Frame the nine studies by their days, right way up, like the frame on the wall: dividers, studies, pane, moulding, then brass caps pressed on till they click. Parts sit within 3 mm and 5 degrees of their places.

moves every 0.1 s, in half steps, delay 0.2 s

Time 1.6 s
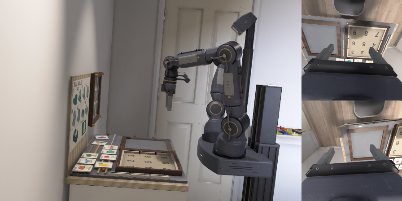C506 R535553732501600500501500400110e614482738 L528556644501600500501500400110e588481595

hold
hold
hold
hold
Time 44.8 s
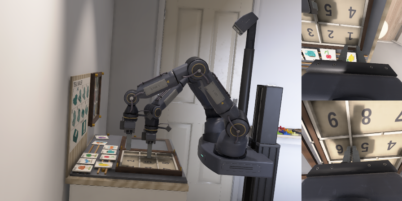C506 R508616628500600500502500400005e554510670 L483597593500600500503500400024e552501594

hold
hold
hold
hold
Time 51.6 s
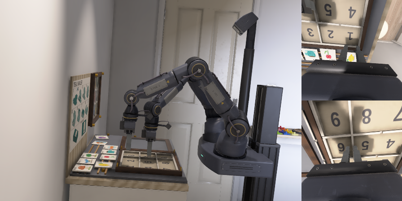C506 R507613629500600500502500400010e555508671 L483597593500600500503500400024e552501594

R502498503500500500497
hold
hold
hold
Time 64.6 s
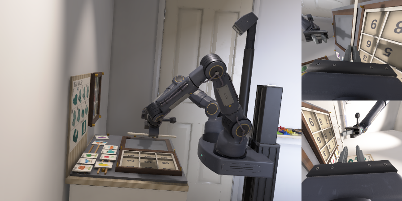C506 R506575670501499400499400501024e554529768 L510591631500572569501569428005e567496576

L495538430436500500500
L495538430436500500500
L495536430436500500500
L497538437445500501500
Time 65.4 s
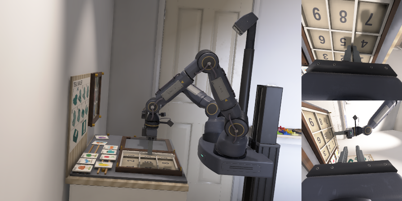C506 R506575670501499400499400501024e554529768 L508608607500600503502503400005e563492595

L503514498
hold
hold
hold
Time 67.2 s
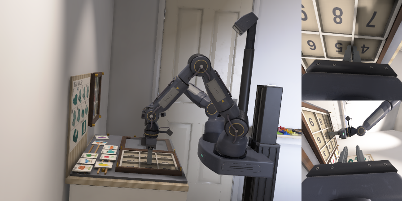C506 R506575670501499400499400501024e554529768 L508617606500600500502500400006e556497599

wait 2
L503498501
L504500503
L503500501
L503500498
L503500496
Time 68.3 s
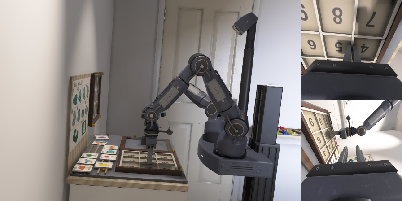C506 R506575670501499400499400501024e554529768 L508617606500600500502500400005e556496599

hold
L504504500
L504508500
L504508500
hold
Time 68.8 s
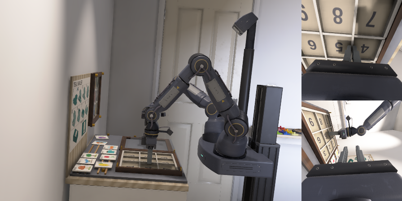C506 R506575670501499400499400501024e554529768 L508617606500600500502500400005e556496599

hold
L502500499
hold
hold
hold
L502500499500500500511
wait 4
L502498499
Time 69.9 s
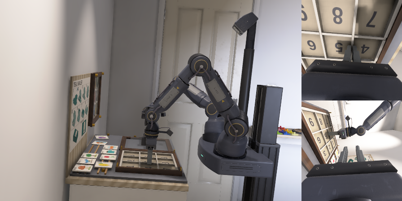C506 R506575670501499400499400501024e554529768 L508617606500600500502500400011e556497599

L502496499
L504490500
L505484502
L502476503
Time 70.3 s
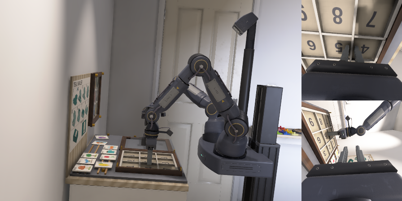C506 R506575670501499400499400501024e554529768 L508617606500600500502500400016e556496599

L498478505
L498486505
hold
hold
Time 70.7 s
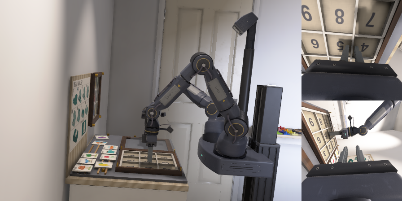C506 R506575670501499400499400501024e554529768 L508614607500600500502500400016e558495599

L502500499501500502494
hold
L502498499500500500494
hold
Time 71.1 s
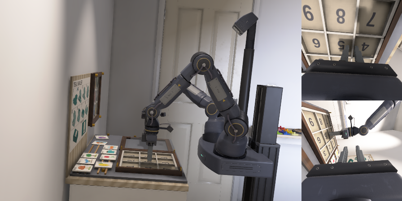C506 R506575670501499400499400501024e554529768 L508613608499600500502500400016e558494599

L502500499500500500497
hold
L503500498500500500497
L502498499500500500497
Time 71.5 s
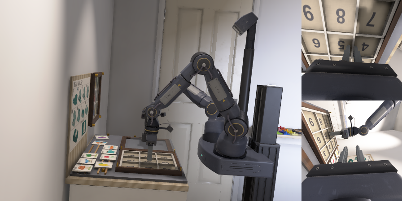C506 R506575670501499400499400501024e554529768 L508613608500600500502500400010e558495599

L502498499500500500497
hold
hold
hold
hold
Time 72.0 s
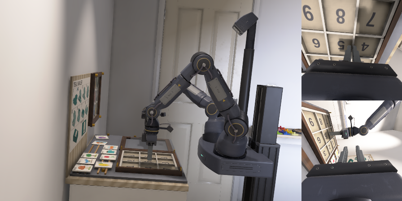C506 R506575670501499400499400501024e554529768 L508613607500600500502500400001e558494599

hold
L502500499
L502504499
L502508499
L502510499
L502508499
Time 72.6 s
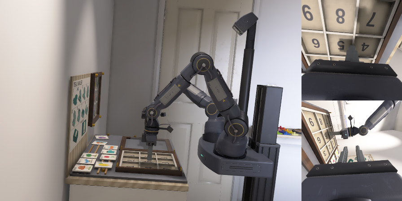C506 R506575670501499400499400501024e554529768 L508614607500600500502500400000e558495599

L502508499
L503508501
hold
L502498499
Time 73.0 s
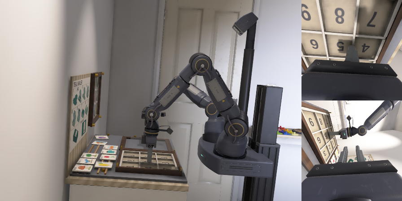C506 R506575670501499400499400501024e554529768 L508616607500600500502500400000e557496599

hold
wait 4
R484506504514504504540 L503484501
R462516510527506508540 L503468501
R439524514541510511540 L502456499
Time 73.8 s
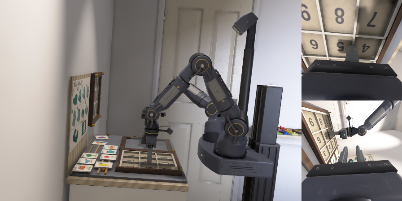C506 R504576670500503400500400497024e554528768 L508615607500600500502500400000e557495599

R419532520553514514540 L495452498499500503540
R411534525560516517540 L470450501499500507540
R410534528561516519540 L443454505500500509540
R408534529561518519540 L419464507501500513540
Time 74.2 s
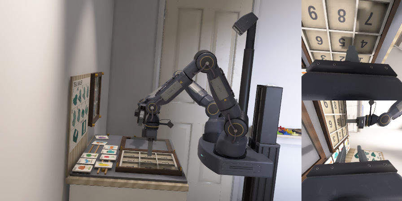C506 R489582674490536407508408463049e553517758 L506605608497600500502500400000e563492598

R409532530560518517540 L405476507501500518540
R408530533562516516533 L397480509500500521540
R409530535562516516500 L396480508500500521540
R409530535563516518500 L397478509500500521540
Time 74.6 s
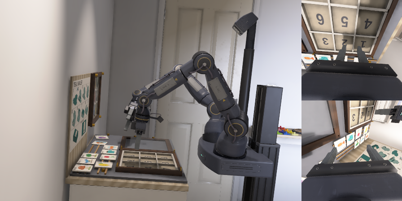C506 R469589681474569433512433427106e549509742 L487599609486599500502500400048e558495600

R409528535563518518500 L396478508500500521540
R412526536560518517500 L399478508500500521533
R414524535560516517500 L396478508500500521500
R430520530549512514500 L397478509500500521500
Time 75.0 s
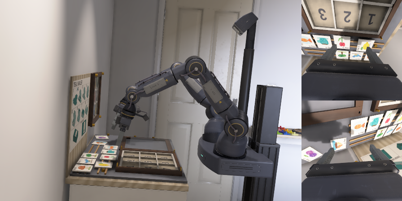C506 R450595688458586471508472404110e542508720 L464595610473596500502500400106e550501603

R450512521538510511500 L400478510500500521500
R476508514522506506500 L422482507500500516500
L442486507501500513500
L470492503
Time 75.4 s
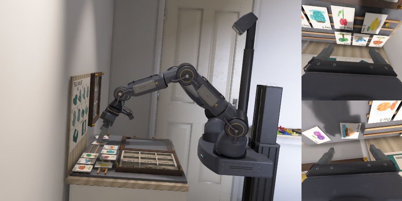C506 R438597692450587497502498400110e538512705 L446592612462592500502500400110e543508605

hold
L502498499498500501500
hold
L505500502500500500475
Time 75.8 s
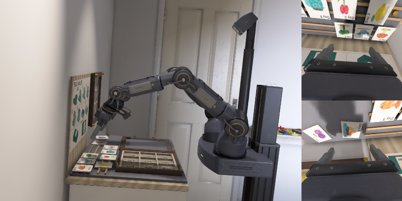C506 R438597692450587499502500400110e538513703 L440590612458591499502500400110e540512606

L520508507500500496500
L540518514500500491500
L561530523500500484500
L577542528500500479500
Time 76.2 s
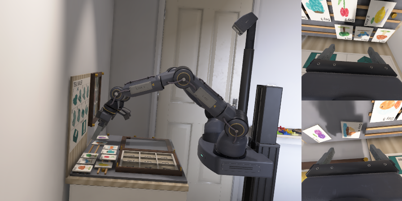C506 R438598692450587499502500400110e538513703 L444593614461592499502500400089e541511607

L586548530501500477500
L578548529500502479500
L557554521500502484500
L534558511500500491500
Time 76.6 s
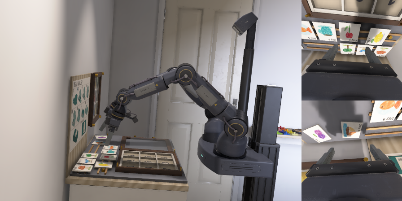C506 R438598692450587499502500400110e538513703 L458601619473596500502500400085e543508608

L514550504
L505538502
L502520499
hold
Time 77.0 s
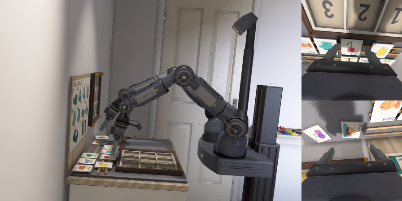C506 R438598692450587499502500400110e538513703 L464613621479598499501500400085e541511610

hold
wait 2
L501508502502500499500
L503518501
L503520501
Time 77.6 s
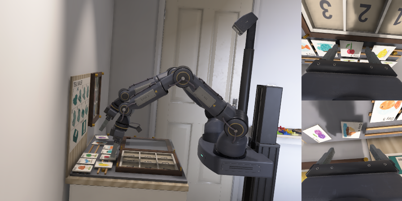C506 R438598692450587499502500400110e538513703 L464614621479598499501500400085e540511610

L503514501
L501508502
hold
hold
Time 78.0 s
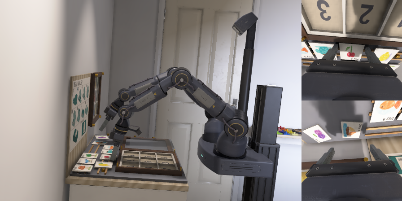C506 R438598692450587499502500400110e538513703 L464618621479598500501500400085e539514610

hold
hold
L502498499500500500487
hold
hold
L503498501
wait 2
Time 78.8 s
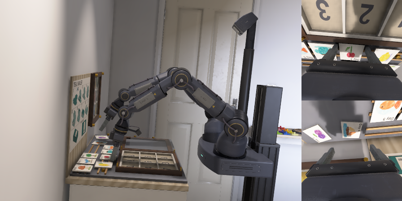C506 R438598692450587499502500400110e538513703 L464618621479598500501500400081e539514610

L503496501
L503482501
L502466499
L502456499
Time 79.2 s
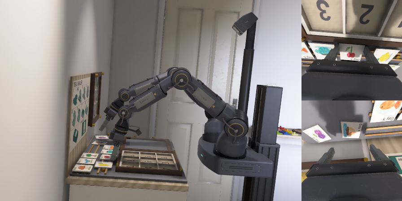C506 R438598692450587499502500400110e538513703 L464618621479598500501500400076e539514610

L505450502
L517444509500500496500
L534444520500500491500
L559462536499500487500
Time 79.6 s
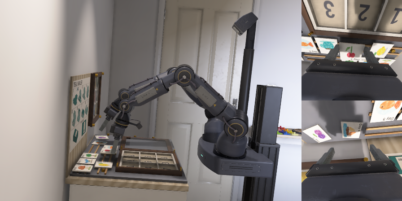C506 R438598692450587499502500400110e538513703 L465607622480598500501500400076e543508610

L582482548499500482500
L591496552500500479500
L590500550500500479500
L574512541499500482500
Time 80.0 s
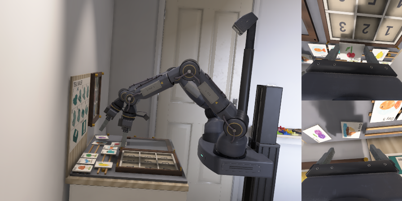C506 R438598692450587499502500400110e538513703 L477602629489599500501500400076e547503612

L554526531499500487500
L529536516
L510532506
L502520499
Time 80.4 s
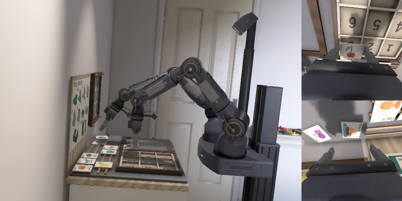C506 R438598692450587499502500400110e538513703 L491607638501600500501500400076e550501616

hold
hold
hold
hold
L503504501500498500500
